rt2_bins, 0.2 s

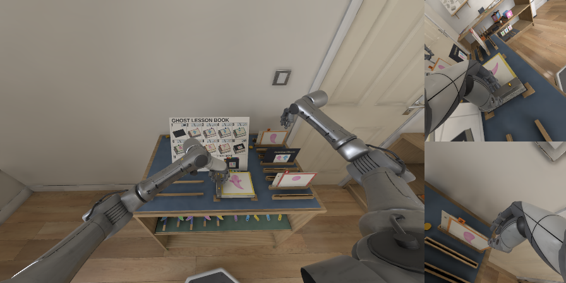R 730 -585 977, -1 0 -100, 98 -18 -1, 18, tips 16 34 134, 25 68 136, 6 68 136, -11 69 132. L 518 -131 854, 0 0 -100, 19 98 0, 17, tips 16 -34 134, 26 -67 135, 7 -67 135, -11 -47 60. Base. Head -12 41. Camera 138 -20 1464, 73 -15 -67, -20 -98 0

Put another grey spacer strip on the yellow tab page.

0 128 128 128 128 128 128 211 128 128 128 128 128 128 128 128 128 128 128 128 128 128 128 128 128 128 249 129 132 129 129 126 129 128 126 129 128 128 128 128 128 128 128 128
